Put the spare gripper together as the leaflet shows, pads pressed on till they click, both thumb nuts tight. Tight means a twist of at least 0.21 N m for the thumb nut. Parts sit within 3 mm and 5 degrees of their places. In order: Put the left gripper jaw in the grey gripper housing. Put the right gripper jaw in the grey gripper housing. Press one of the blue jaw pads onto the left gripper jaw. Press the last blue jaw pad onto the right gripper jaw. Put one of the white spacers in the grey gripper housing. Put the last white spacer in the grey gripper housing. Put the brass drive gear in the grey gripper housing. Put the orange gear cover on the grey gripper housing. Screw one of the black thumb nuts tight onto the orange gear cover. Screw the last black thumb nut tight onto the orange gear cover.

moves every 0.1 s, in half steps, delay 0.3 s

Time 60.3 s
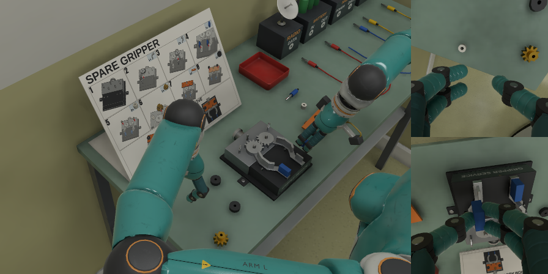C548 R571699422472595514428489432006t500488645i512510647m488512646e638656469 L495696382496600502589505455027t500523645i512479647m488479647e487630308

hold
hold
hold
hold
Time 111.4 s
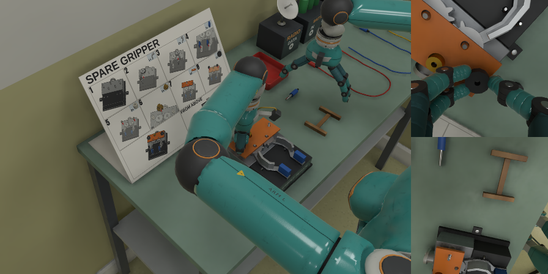C548 R580696471500600500589500455126t500410636i512589637m488589638e655647471 L530710429500600500486500401018t500518645i512483647m488482646e506642359

L500498500500402500500t500506500i500494499m500495499
L501498501499388501500i500494500m500495500
L501500501500386500500i500496500
L503500503500386500500t500502500
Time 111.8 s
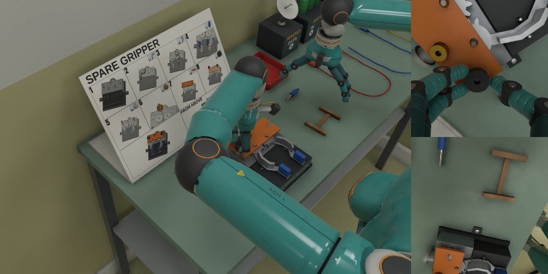C548 R580696471500600500589500455126t500410636i512589637m488589638e655647471 L530709429500600500522500402025t500521645i512479646m488480646e505642359

L501500501500386500500
L501498501500386500500
L501500501500384500500
L501500501500386500500
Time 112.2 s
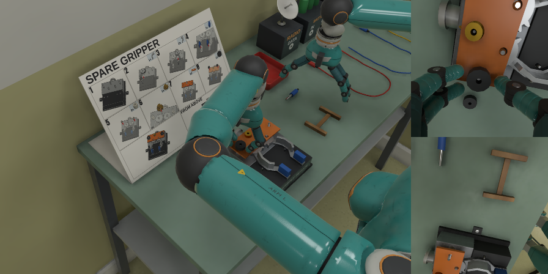C548 R580696471500600500589500455126t500410636i512589637m488589638e655647471 L530709429500600500588500452033t500525645i512475646m488475646e506642359

L501500501500386500500
L500500503500386500500
L499500501500386500500e503490503
L499500501500386500500
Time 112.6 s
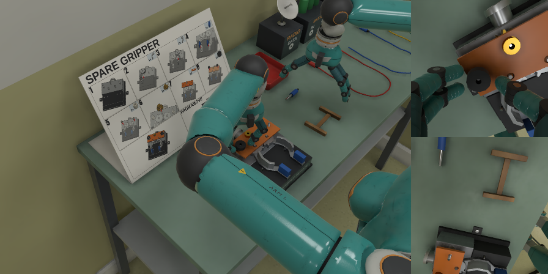C548 R580696471500600500589500455126t500410636i512589637m488589638e655647471 L531709430500600500593500536034t500526645i512475646m488475646e506642359

L499500501500386500500
L499502499500384500500
L499500499500384500500
L497498500500386500500
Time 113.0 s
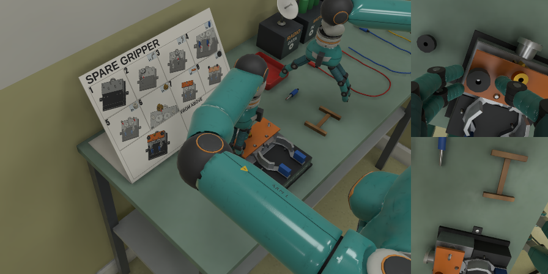C548 R580696471500600500589500455126t500410636i512589637m488589638e655647471 L530709430500600500534500594034t500526645i512475646m488475646e506640360

L497500500500386500500
L499500499500386500500
L499500499500386500500
L499500499500386500500
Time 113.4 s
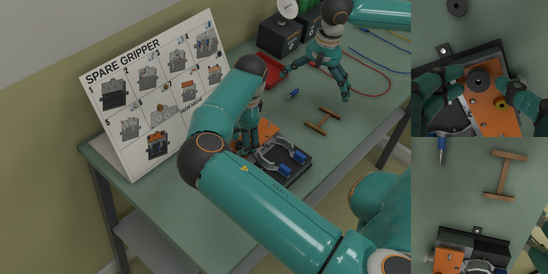C548 R580696471500600500589500455126t500410636i512589637m488589638e655647471 L530709430500600500450500587034t500526645i512475646m488475646e506640360

L499500499500384500500
L500500497500386500500
L500500497500386500500
L500500500500386500500e501488501
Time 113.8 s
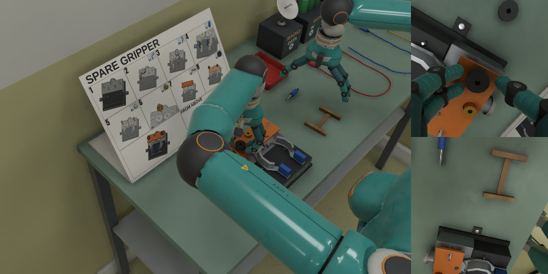C548 R580696471500600500589500455126t500410636i512589637m488589638e655647471 L530709429500600500402500519034t500526645i512475646m488475646e506639359

L500500500500392500500
L500500500500432500500
L500500500500476500500
hold
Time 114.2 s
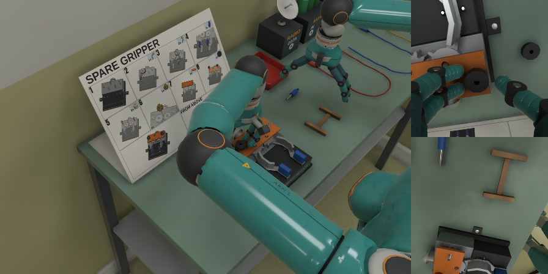C548 R580696471500600500589500455126t500410636i512589637m488589638e655647471 L530709429499600500421500439034t500526645i512475646m488475646e506637359

hold
L500500500501504499500t500497500i500503500m500504500
L500500500501506499500t500496500i500504500m500505500
L500500500500508500500i500504500
